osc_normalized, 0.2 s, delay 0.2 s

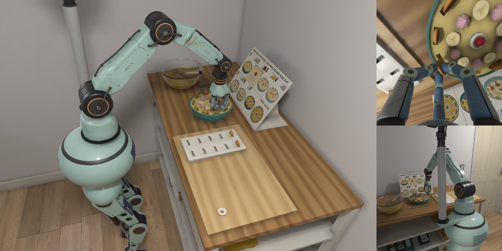R 560 95 94, 1 3 -100, 88 48 2, 9, tips 0 -12 146, 12 6 147, -10 5 146. Base. Camera 104 -980 921, 21 74 -63, 96 -27 0

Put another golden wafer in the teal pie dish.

[0.001, 0.002, -0.032, 0.000, 0.000, 0.000, 1.00, 0.000, 0.000, 0.000, 0.000, 0.000, 0.000, 0.000, 0.000, 0.000, 0.000, 0.000, 0.000]
